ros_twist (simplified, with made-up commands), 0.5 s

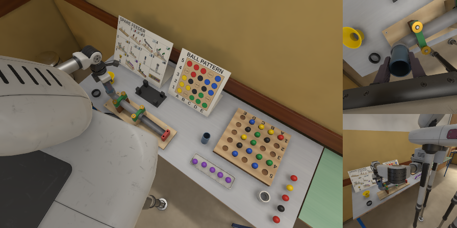R 550 272 952, 0 1 -100, -49 -87 -1, 38. Base. Camera 129 -273 1770, 42 18 -89, 37 -93 -1

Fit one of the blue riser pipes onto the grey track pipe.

twist: {linear: {x: 0.000, y: 0.000, z: -0.005}, angular: {x: 0.00, y: 0.00, z: 0.00}}
gripper: {position: 0.000}
cmd_vel: {linear: {x: 0.000, y: 0.000}, angular: {z: 0.000}}
